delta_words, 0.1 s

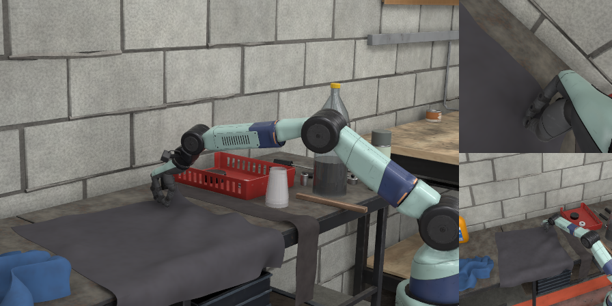R -187 606 2024, -3 100 2, -80 -3 60, 9, tips 18 26 123, 19 35 119, 5 64 126, -10 40 59, -21 39 54. Camera 1524, 1 22 98, 100 -2 0

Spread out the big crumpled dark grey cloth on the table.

R right 1 down 5 tipaway 0 close 9t501535485i498495497m499472487r500501498l500501498
